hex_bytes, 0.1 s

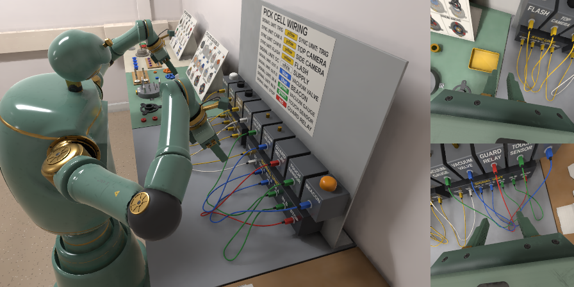R 11 484 641, 48 86 15, 29 0 -96, 60. L -184 486 1225, 48 87 14, 28 0 -96, 22. Camera 742, 0 58 81, 100 0 0

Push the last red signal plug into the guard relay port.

7F08017EE800800800750800800800800800800CD7
